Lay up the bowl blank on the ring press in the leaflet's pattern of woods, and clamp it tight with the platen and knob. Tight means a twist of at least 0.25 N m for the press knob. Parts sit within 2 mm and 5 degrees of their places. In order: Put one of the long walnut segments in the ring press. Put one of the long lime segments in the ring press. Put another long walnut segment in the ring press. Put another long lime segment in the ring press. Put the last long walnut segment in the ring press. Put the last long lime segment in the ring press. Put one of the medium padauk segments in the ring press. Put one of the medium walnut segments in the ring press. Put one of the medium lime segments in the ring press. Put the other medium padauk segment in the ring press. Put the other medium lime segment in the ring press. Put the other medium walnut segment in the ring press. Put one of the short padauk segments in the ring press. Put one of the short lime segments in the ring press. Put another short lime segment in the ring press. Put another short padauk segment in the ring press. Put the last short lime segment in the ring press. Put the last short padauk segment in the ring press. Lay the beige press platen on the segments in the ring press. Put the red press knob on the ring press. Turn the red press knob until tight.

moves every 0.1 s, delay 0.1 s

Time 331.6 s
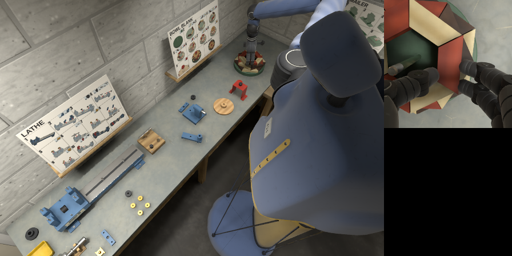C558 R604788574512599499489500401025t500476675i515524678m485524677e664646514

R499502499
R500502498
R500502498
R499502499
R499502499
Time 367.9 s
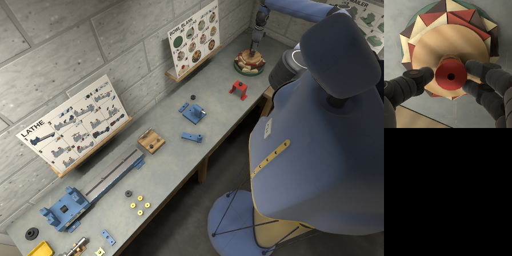C558 R609777587500600500525500597044t500467677i515534678m485533678e676665505

Ri500503500
hold
R499499499500496500500
R499499499500486500500
R500498499500473500500
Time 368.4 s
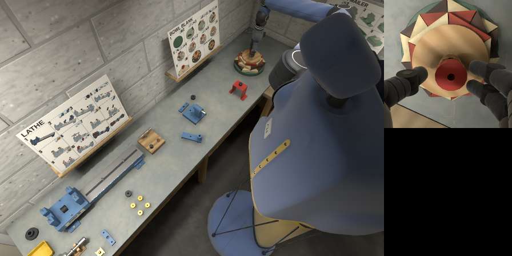C558 R609777587500600500516500599056t500460677i515539678m485538678e676664505

R500498499500461500500e494488506
R500498500500454500500e493486507
R500498500500451500500e492483508
R501498500500450500500e492481507
R501498500500450501500e491481509
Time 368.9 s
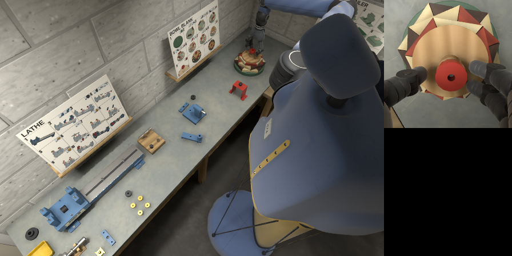C558 R610777587500600500436500577056t500460677i515539678m485538678e674654507

R501499500500450500500e489481509
R499499501500451500500e488483509
R498498501500451500500e488481510
R499499500500451500500e488482509
R499497501500450500500e485480510
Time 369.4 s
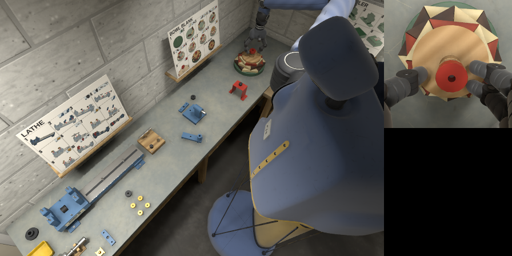C558 R610777588500600500400500493056t500460677i515539678m485539678e670642510

R498499500500449500500e484482510
R497499500501448500500e483481510
R498498500500449501500e482481510
R498498500500448500500e481482510
R497498499501448500500e480483510
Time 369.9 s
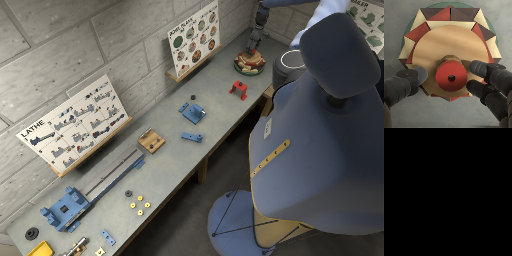C558 R610777589500600500443500418056t500460677i515539678m485538678e665632513

R497498498500449500500e480483509
R498498498500448500500e480484509
R498498498500448501500e480485509
R498499498500449501500e479485509
R498499497500448500500e478486508
